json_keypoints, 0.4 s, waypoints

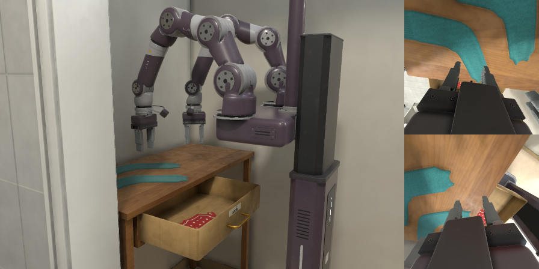R 369 -51 926, -1 0 -100, -82 -58 1, 50. L 451 163 930, -1 -1 -100, 0 -100 1, 51. Base. Camera -386 1085 1203, 52 -83 -18, -85 -53 0
{"right": {"points": [370.3, -51.1, 1045.7, 397.0, -31.4, 925.2, 340.2, -71.6, 926.2]}, "left": {"points": [451.9, 164.5, 1050.3, 451.0, 127.6, 930.7, 451.2, 198.4, 929.8]}, "base": [0.0, 0.0, 0.000]}

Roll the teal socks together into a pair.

{"right": {"points": [370.6, -50.8, 1045.5, 397.1, -30.9, 925.1, 340.3, -71.1, 926.0]}, "left": {"points": [452.1, 164.9, 1049.9, 451.2, 128.1, 930.4, 451.3, 198.9, 929.5]}, "base": [28.2, 93.3, 0.000]}
